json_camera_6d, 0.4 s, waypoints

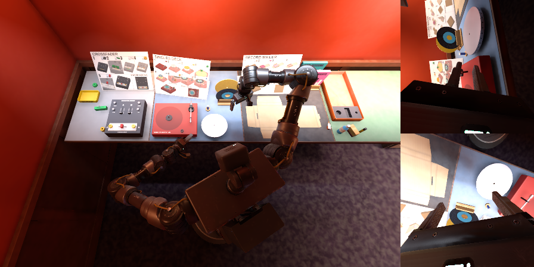R 244 -178 1175, 1 41 91, -87 46 -20, 110. L -67 24 1254, 56 -54 63, -31 57 76, 26. Base. Camera 1273, -1 -41 -91
{"right": {"position": [0.244, -0.178, 1.175], "rotation": [0.496, 0.790, -0.359, -0.868, 0.456, -0.196], "gripper": 0.110}, "left": {"position": [-0.067, 0.024, 1.254], "rotation": [0.769, 0.622, -0.145, -0.314, 0.566, 0.762], "gripper": 0.026}, "base": [0.000, 0.000, 0.000]}

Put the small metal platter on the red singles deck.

{"right": {"position": [0.245, -0.178, 1.175], "rotation": [0.496, 0.791, -0.359, -0.868, 0.456, -0.196], "gripper": 0.110}, "left": {"position": [0.058, 0.048, 1.333], "rotation": [0.952, 0.285, -0.115, -0.019, 0.428, 0.904], "gripper": 0.026}, "base": [0.000, 0.000, 0.000]}
